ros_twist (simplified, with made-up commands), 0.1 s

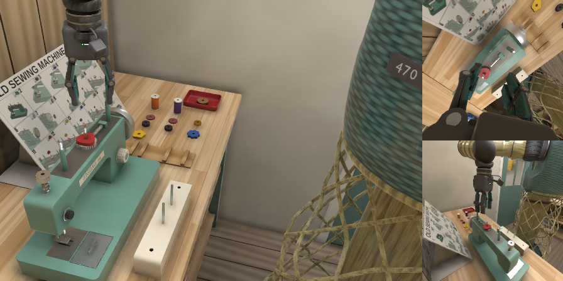R 514 -456 302, 1 0 -100, -98 22 -1, 55. Base. Camera 634 265 694, -41 -70 -58, -89 45 9

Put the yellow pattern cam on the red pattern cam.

twist: {linear: {x: -0.147, y: -0.160, z: 0.001}, angular: {x: 0.01, y: 0.03, z: -0.55}}
gripper: {position: 0.055}
cmd_vel: {linear: {x: 0.000, y: 0.000}, angular: {z: 0.00}}
